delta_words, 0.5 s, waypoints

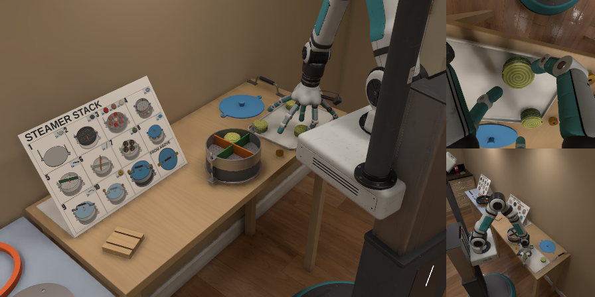R 251 830 1301, -10 99 -2, -98 -10 -15, 158, tips 0 -119 127, 35 -12 147, 69 95 129, -69 95 129, -34 -11 147. Base. Camera 1763, -1 58 81, 100 2 0

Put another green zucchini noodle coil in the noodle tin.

R left 1 down 17 near 1 tipaway 0t500500500i500501501m500500500r500500500l500500500 B500500500
